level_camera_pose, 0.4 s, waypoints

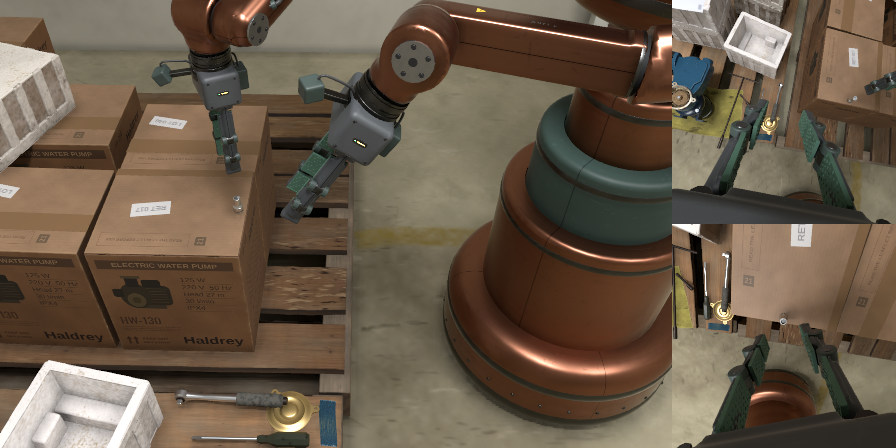R -196 722 900, 1 100 -1, -39 1 92, 46. L -53 592 648, -54 84 4, 8 0 100, 46. Camera 1172, 0 71 71, 100 1 0
R451680475501600499461501592046 L487648412446584504508500600046

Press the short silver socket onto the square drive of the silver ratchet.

R451686475501600499461501592046
